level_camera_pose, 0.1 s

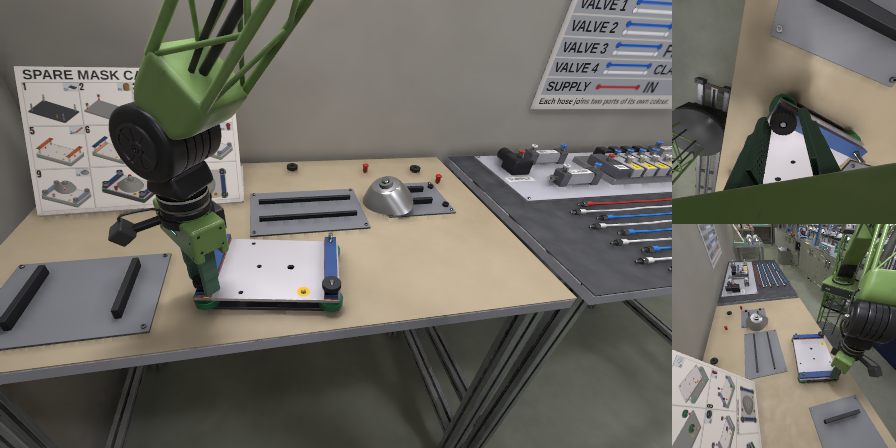R -183 400 381, 1 100 0, -72 1 69, 37. Base. Camera 446, 3 58 81, 100 -6 0
R454600345501600500428501569037 B500500500

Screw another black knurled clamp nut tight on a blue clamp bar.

R454600345500600499409500541037
